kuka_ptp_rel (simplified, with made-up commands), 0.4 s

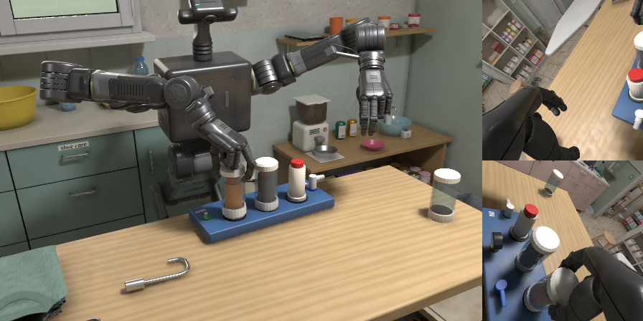R joints 123 44 -109 103 -79 50 -168, 517 -113 142, 1 0 -100, 69 72 1, 49, tips 13 15 124, 24 79 126, 6 79 125, -10 43 56, -22 41 51. L joints 137 51 -118 93 110 -57 8, 550 239 213, 0 0 -100, -87 50 0, 60, tips 15 -10 124, 23 -84 126, 6 -84 125, -10 -40 66, -21 -39 60. Torso joints 229. Camera 1400 -473 576, -85 37 -39, 41 91 -3

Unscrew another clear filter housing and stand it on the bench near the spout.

R: PTP_REL {A1 -0.14, A2 0.01, A3 -0.02, A4 -0.08, A5 -0.05, A6 -0.07, A7 -0.09}
R: GRIP(58.0)
R: SET_thumb({thumb_x -3.1, thumb_y -41.0, thumb_z 9.8})
R: SET_index({index_x 1.5, index_y 24.2, index_z 3.0})
R: SET_middle({middle_x 0.6, middle_y 24.0, middle_z 5.3})
R: SET_ring({ring_x 0.3, ring_y 0.1, ring_z 0.9})
L: PTP_REL {A1 -0.06, A2 -0.04, A3 0.01, A4 -0.09, A5 0.03, A6 0.01, A7 -0.05}
L: GRIP(59.9)
